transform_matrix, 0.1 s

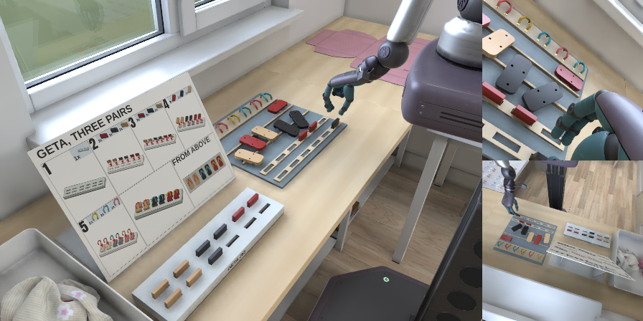R 368 -212 79, 4 0 -100, 99 -10 4, 19, tips 15 29 125, 24 64 126, 7 64 125, -10 40 66, -22 39 60. Base. Camera 58 839 703, 41 -67 -61, -85 -52 0
matrix: 0.102 0.994 0.044 0.368 0.995 -0.102 -0.002 -0.212 0.003 0.044 -0.999 0.079; gripper: 0.019; thumb: 0.015 0.029 0.125; index: 0.024 0.064 0.126; middle: 0.007 0.064 0.125; ring: -0.010 0.040 0.066; little: -0.022 0.039 0.060
base: 0.000 0.000 0.000

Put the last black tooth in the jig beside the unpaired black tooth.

matrix: 0.103 0.994 0.045 0.368 0.995 -0.102 -0.004 -0.225 0.001 0.046 -0.999 0.056; little: -0.021 0.039 0.060
